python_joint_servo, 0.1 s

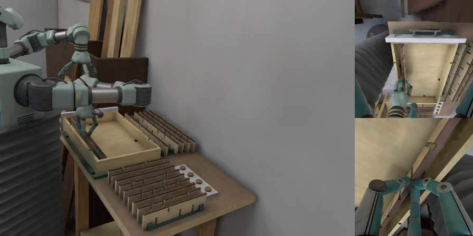R joints 89 38 -95 143 -130 108 96, 310 -151 73, 0 -3 -100, -90 43 -2, 5, tips 0 -16 145, 5 6 142, -5 6 142. L joints 103 19 -77 93 -127 134 33, 476 52 266, 0 0 -100, 100 9 0, 142, tips 0 109 127, 95 -55 129, -95 -55 129. Torso joints 380. Base. Camera -638 -1131 715, 82 44 -37, 50 -86 11
right.servo_j([1.547, 0.663, -1.666, 2.490, -2.273, 1.885, 1.667])
right.gripper.move(0.005)
right.move_thumb(0.000, -0.016, 0.145)
right.move_index(0.005, 0.006, 0.142)
right.move_middle(-0.005, 0.006, 0.142)
left.servo_j([1.793, 0.327, -1.349, 1.631, -2.208, 2.336, 0.581])
left.gripper.move(0.142)
left.move_thumb(0.000, 0.109, 0.127)
left.move_index(0.095, -0.055, 0.129)
left.move_middle(-0.095, -0.055, 0.129)
torso.move(0.380)
base.move(0.000, 0.000, 0.000)

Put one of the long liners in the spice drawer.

right.servo_j([1.538, 0.663, -1.675, 2.491, -2.287, 1.882, 1.671])
right.gripper.move(0.012)
right.move_thumb(0.000, 0.007, 0.131)
right.move_index(-0.015, -0.009, 0.125)
right.move_middle(0.015, -0.009, 0.125)
left.move_index(0.096, -0.055, 0.128)
left.move_middle(-0.096, -0.055, 0.128)
